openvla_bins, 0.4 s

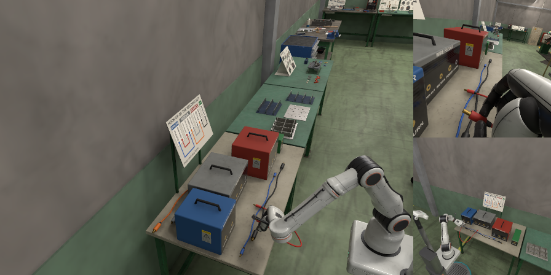R 281 443 1534, -30 56 77, 48 -61 63, 0, tips 26 50 154, 26 80 157, 9 64 89, -14 61 79, -31 59 72. Base. Camera 1318, -3 -85 -52

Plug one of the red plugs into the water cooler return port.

114 157 146 89 142 122 0 128 128 128 128 128 128 128 128 128 128 128 128 128 128 128 128 128 128
